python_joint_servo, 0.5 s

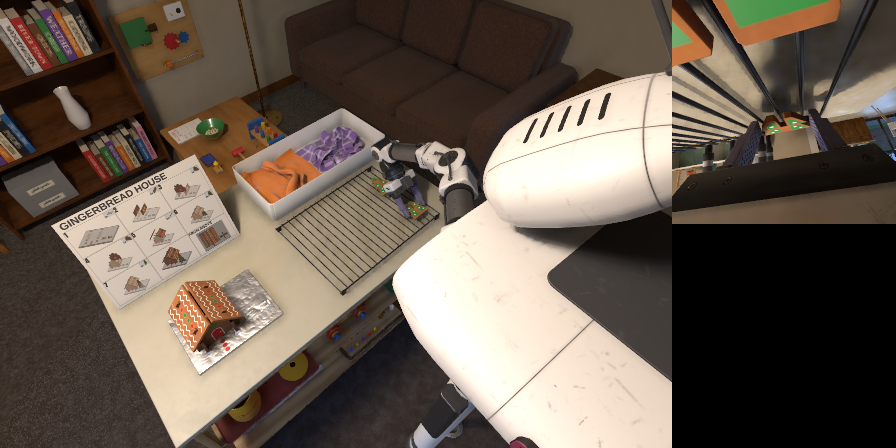R joints 51 91 -128 56 109 -105 -7, 652 -318 829, -70 -7 -71, 10 -100 0, 67. Torso joints 687. Base. Camera 76 374 1816, 53 -34 -77, -58 -81 -4
arm.servo_j([0.882, 1.586, -2.226, 0.971, 1.899, -1.835, -0.117])
arm.gripper.move(0.067)
torso.move(0.687)
base.move(0.000, 0.000, 0.000)

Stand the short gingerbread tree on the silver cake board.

arm.servo_j([0.882, 1.588, -2.225, 0.972, 1.899, -1.836, -0.117])
arm.gripper.move(0.057)
